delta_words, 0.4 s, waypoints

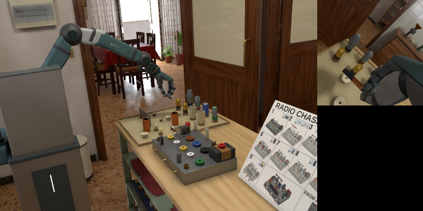R 5 443 1496, 0 100 0, 92 0 39, 3, tips 15 40 124, 19 58 125, 4 58 125. Base. Camera 1422, -3 32 95, 100 8 0

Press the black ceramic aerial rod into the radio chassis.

R right 0 tipaway 0 close 3t504527487i501481491m501491496 B394500498
